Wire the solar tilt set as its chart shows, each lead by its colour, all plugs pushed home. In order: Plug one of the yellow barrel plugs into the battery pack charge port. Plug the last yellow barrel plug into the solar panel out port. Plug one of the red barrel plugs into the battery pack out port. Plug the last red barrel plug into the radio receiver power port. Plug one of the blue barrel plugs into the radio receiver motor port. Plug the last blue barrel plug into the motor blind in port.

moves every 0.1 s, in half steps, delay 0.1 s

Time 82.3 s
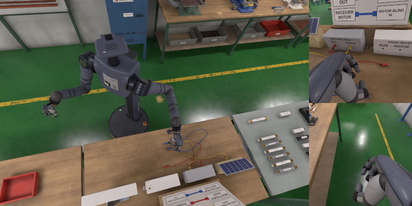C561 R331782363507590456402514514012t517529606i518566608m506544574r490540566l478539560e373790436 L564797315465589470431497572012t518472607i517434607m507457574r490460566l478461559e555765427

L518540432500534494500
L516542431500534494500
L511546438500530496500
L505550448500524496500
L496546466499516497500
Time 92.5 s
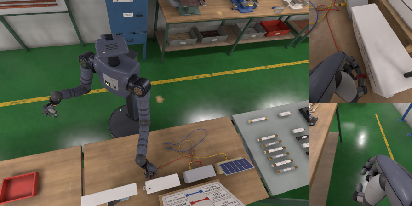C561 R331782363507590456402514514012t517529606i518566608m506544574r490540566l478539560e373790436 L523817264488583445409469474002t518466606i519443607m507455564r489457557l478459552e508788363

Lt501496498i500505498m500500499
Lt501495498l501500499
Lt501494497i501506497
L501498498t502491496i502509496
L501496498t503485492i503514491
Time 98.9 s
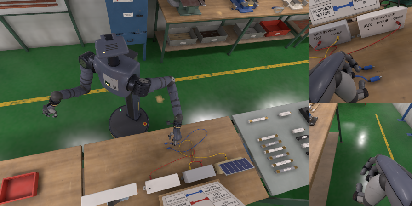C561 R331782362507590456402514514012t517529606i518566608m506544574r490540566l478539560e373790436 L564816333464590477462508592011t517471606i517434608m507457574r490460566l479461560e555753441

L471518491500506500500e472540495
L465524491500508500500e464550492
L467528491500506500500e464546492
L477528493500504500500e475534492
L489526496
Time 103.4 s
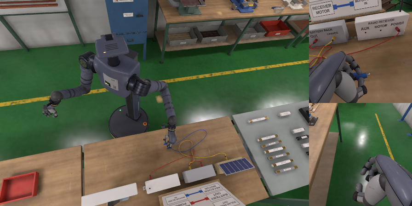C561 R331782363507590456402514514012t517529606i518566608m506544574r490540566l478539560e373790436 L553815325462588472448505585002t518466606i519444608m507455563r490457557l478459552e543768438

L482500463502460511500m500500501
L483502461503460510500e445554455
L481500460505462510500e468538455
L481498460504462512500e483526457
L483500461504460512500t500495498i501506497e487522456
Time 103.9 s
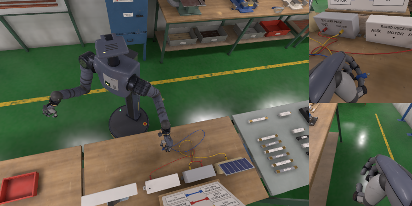C561 R331782362507590456402514514012t517529606i518566608m506544574r490540566l478539560e373790436 L548814315465585461421495561002t518466606i519444608m507455564r490457557l478459552e529783428

L482502463504460512500t500496498i501505497e492520454
L480500462504462512500e497518452
L480498462502462511500i501505498e501516447
L480498462503462510500e505514444
L480500464505460510500e509510439
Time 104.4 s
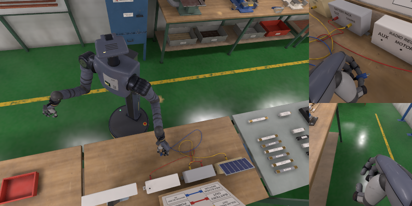C561 R331782363507590456402514514012t517529606i518566608m506544574r490540566l478539560e373790436 L543814304471583452406484529002t518466606i519444608m507455564r490457557l478459552e527788415

L480498464504460512500e500510434
L480498462504462512500e476516430
L479500460504462512500e466518427
L481502456504462512500e469512421
L491508441503468510500e473506414
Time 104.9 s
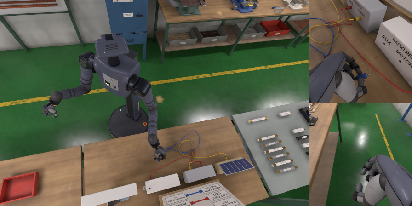C561 R331782363507590456402514514012t517529606i518566608m506544574r490540566l478539560e373790436 L538814294481582446404473493002t518466606i519444609m507455564r490457557l478459552e524792398

L498512428502476507500e474498413
L506514436502486505500
L507510454t501495498i501506497
L504506478t501494497i501506496m500500499r499500499
Lt501495498i501506497l500500499
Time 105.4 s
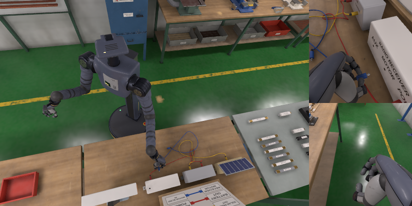C561 R331782362507590456402514514012t517529606i518566608m506544574r490540566l478539560e373790436 L539817278485582445408469478002t518466606i519444609m507455564r490457557l478459552e518792378

Li501504497
Lt500496498l501500500
L501500496m500500501r500500501
L503500482
L506498468
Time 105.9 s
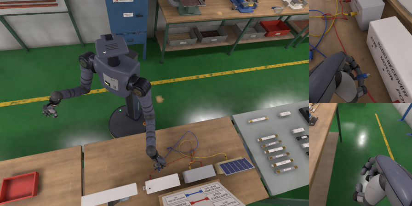C561 R331782362507590456402514514012t517529606i518566608m506544574r490540566l478539560e373790436 L539817278485582445408469478002t518466606i519444608m507455564r490457557l478459551e518791377

L508498464499498497500
L508498469
L507498477
L505500483
L501500486
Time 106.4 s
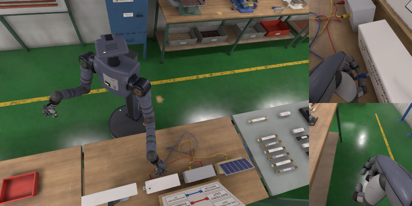C561 R331782362507590456402514514012t517529606i518566608m506544574r490540566l478539560e373790436 L541817270487582444408470477002t518466606i519444608m507455564r490457557l479459552e518789370

L503500488
hold
L502498494t501495498i501506498
Lt502494497i501507497m500500499r500500499
Lt502493497
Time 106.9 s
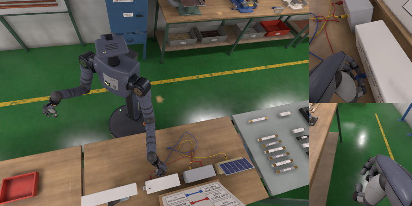C561 R331782363507590456402514514012t517529606i518566608m506544574r490540566l478539560e373790436 L541817268487582444408470477002t517466606i519443608m507455564r490457557l479459552e518789368

Lt503491496i502510495
L501498498502500501500t503485492i503515491
L501496498t503480488i504519487
L500496496502500501500t503480488
L500494494502500501500t503479487i504519486
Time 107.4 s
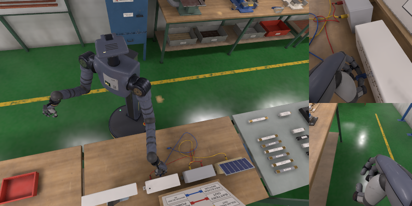C561 R331782363507590456402514514012t517529606i518566608m506544574r490540566l478539560e373790436 L541817268486582445408469477001t517465606i519444609m507455564r490457557l479459552e518788367

L503494488l500500499
L503496482m500500499
L502496477
L503496475
L502496479
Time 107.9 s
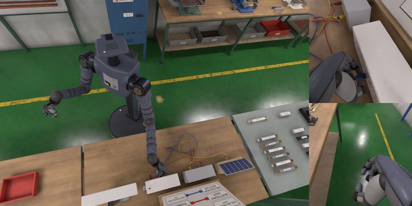C561 R331782363507590456402514514012t517529606i518566608m506544574r490540566l478539560e373790436 L542816266486583446408469476000t516465606i518443609m507455563r490457556l478459551e518787365

L500496483
L500498489
L502498494
L501500498
L499500502e509500506
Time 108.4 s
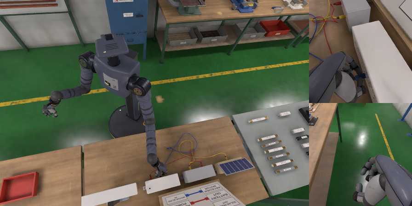C561 R331782363507590456402514514012t517529606i518566608m506544574r490540566l478539560e373790436 L542816266486583446408469476000t516465606i518443609m507455563r490457556l478459551e518787365

L499500502
hold
Lt503484491i504517489r500499499l500499500
Lt503488494i503513492m500499499r500499498l500499499
Lt502491496i502511494r500499499
L501500498t502495497i502506495m500500502r500501502l500501501
Lt501501500i500498498m500502507r500501503l501501503
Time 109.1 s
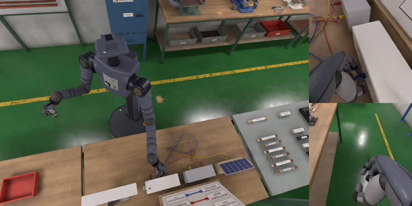C561 R331782363507590456402514514012t517529606i518566608m506544574r490540566l478539560e373790436 L542816266486583446408469477001t516465606i518443609m507455562r490457555l478458550e519787365

L501498498t501506500i499492499m499500508r500502505l501501507
L502496501t501507501i499491500m499501509r500502509l501502505
L503488508i499492500
L503482514i500497500m500501504l500500502
L500486511l500500502
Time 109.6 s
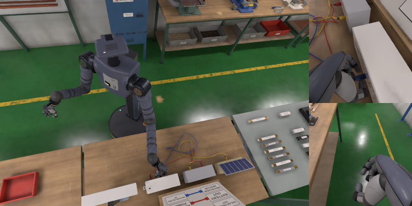C561 R331782362507590456402514514012t517529606i518566608m506544574r490540566l478539560e373790436 L542815267486583445408469477011t518472607i518434608m506456572r490460564l479460556e519787366

Li500501500
hold
Lt500499500l500500501
hold
hold
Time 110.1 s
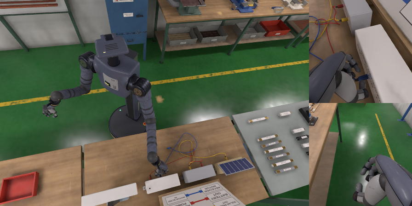C561 R331782362507590456402514514012t517529606i518566608m506544574r490540566l478539560e373790436 L542813268486583445408469477012t518472607i518434608m506457574r490460566l478460558e520788366

L498484516
L493466534500502500500l501501501
L493450555500506500500
L496446569499512497500
L508464563498524495500
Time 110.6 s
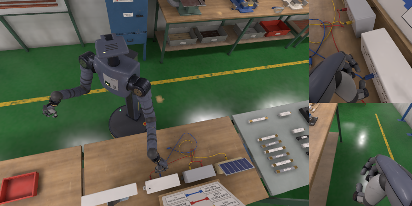C561 R331782362507590456402514514012t517529606i518566608m506544574r490540566l478539560e373790436 L541807275485583446407469478011t518471607i518434608m506457574r490460566l479461560e520789371

L521488551497536492500e549500573
L529502541497540492500e556494578
L532506538497542492500
L533508537497542492500
L533508537495542491500
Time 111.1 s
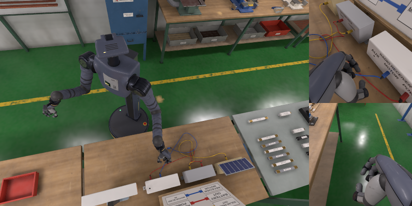C561 R331782362507590456402514514012t517529606i518566608m506544574r490540566l478539560e373790436 L546803288474583450403475509011t518471607i518434608m506457574r490460566l479461560e532789390

L531506536495542491500
L531506536497542492500
L531506536497542492500
L530508538497542492500e551454563
L530508538495542491500
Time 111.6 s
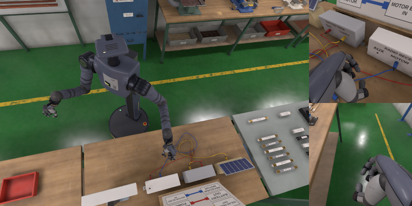C561 R331782362507590456402514514012t517529606i518566608m506544574r490540566l478539560e373790436 L554805298463583460413483546011t518471607i518434608m506457574r490460566l479461560e544781408

L532508538495540491500
L533508537497540492500
L531508536497542492500
L531508536496542494500
L532506534497542492500e525462518
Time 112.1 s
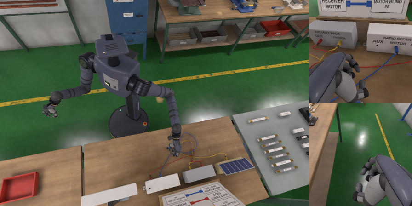C561 R331782363507590456402514514012t517529606i518566608m506544574r490540566l478539560e373790436 L562808309456585473436492576011t518471607i518434608m506457574r490460566l479461560e557767421

L532506534497542492500e507486509
L527506534495542491500
L522514532497540492500
L515522527497536492500
L502530516497524497500
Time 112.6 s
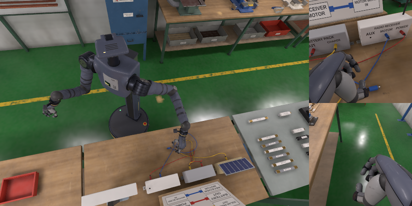C561 R331782363507590456402514514012t517529606i518566608m506544574r490540566l478539560e373790436 L570810318454588487469498595011t518471607i518434608m506457574r490460566l479461560e561760423

L490536505498510499500
L489526500
hold
hold
L500500500
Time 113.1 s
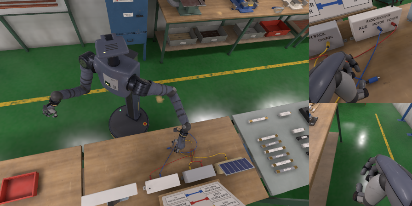C561 R331782362507590456402514514012t517529606i518566608m506544574r490540566l478539560e373790436 L569816320455589490479500598011t518471607i518434608m506457574r490460566l479461560e560763422

L496502500
L479512498
L464524499501500498500
L464530499
L475534499
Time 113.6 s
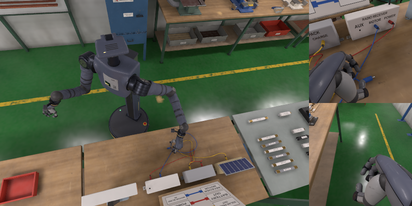C561 R331782362507590456402514514012t517529606i518566608m506544574r490540566l478539560e373790436 L564820320455589491479500598011t518471607i518434608m506457574r490460566l479461560e558764423

L489534500
L497530501
L500518500
L500506500
hold
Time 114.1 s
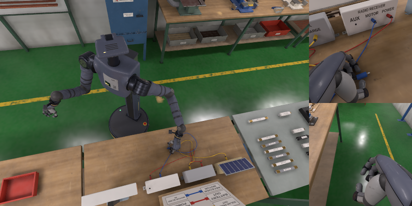C561 R331782363507590456402514514012t517529606i518566608m506544574r490540566l478539560e373790436 L562826320455589490479500598011t518471607i518434608m506457574r490460566l479461560e555767422

Lt499501500
Lt499496500i500504500
Li500505500
hold
Lt500497500i501505500
Li501505500
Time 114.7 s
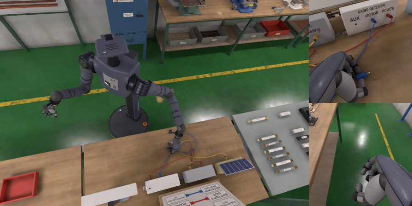C561 R331782363507590456402514514012t517529606i518566608m506544574r490540566l478539560e373790436 L562826320455589491479500598006t518468607i518438608m506457574r490460566l479461560e555767422

Lt500498500i501505500
Lt499500500i500501500
Lt500498498i500504498m500500499r500500499l500500499
Lt500494497i501507496m500500497r500500497l500500497
Lt501491496i502509495l501500497
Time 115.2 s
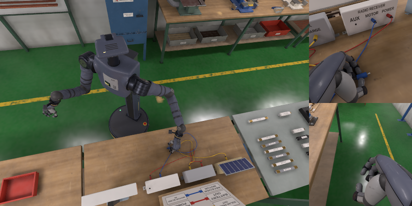C561 R331782363507590456402514514012t517529606i518566608m506544574r490540566l478539560e373790436 L562826320455589491479500598003t518467606i518442608m506457574r490460566l479461560e555767422

Lt500494498i501506497m500500497r500500497
Lt501493497i501507497m500500497r500500497l501499497
Lm500500497
Lt501492496i502508496m500500497r500500497
Li502509496m500500497r500500497l500500498
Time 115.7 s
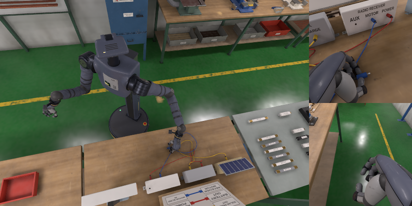C561 R331782363507590456402514514012t517529606i518566608m506544574r490540566l478539560e373790436 L562827320455589491479500598001t518466606i519443608m506457569r490459562l479460555e555767422

Lm500500497l500500498
Lt500495498i500505497m500500497r500499497l500500498
L500492500t500496499i500505498l500499498
L500482500m500499498l500499499
L500464500i500505498m500499499r500499499
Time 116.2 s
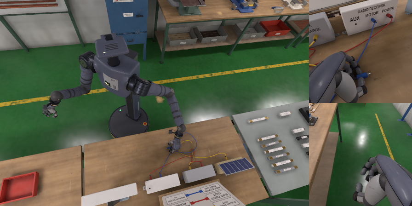C561 R331782362507590456402514514012t517529606i518566608m506544574r490540566l478539560e373790436 L562826320455589491479500598001t518466606i519443608m506456565r490459558l479460552e556767422

L500452500m500499500l500499500
L500452500
L501462498
L501478498
hold
